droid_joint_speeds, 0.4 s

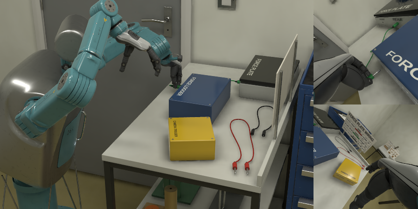R joints 152 28 -66 96 94 -115 69, 493 -118 298, 0 0 -100, 100 0 0, 96, tips 15 -12 123, 21 106 124, 4 106 125. L joints 139 65 -100 123 78 -115 133, 521 366 42, 11 -9 -99, -17 -98 7, 7, tips 16 -36 124, 21 -58 125, 4 -58 125. Torso joints 70. Base. Camera 902 -1639 929, -21 88 -43, 98 22 -2

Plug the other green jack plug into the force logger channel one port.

[0.03, 0.00, -0.02, -0.02, 0.01, 0.01, -0.01, 0.00, 0.000, 0.000, 0.000, 0.000, 0.000, 0.000, 0.000, 0.000, 0.000, 0.16, -0.07, -0.19, -0.08, 0.05, 0.08, -0.01, 1.00, 0.000, 0.000, 0.000, 0.000, 0.000, 0.000, 0.000, 0.000, 0.000, -0.005, 0.000, 0.000, 0.000]
